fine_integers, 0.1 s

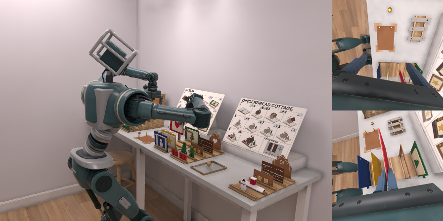R 470 -86 168, 3 61 -79, 100 -6 -1, 5. L 413 153 225, 0 0 -100, 97 -25 0, 110. Base. Camera -619 -1310 574, 61 77 -20, 79 -61 3
46967,-8618,16806,-19020,-17948,-6364,497,41306,15260,22463,24805,19277,-58,11000,0,0,0

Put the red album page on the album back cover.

47009,-8199,19298,-18955,-17361,-5655,443,41282,15247,22415,24806,19278,-60,11000,-9,16,1
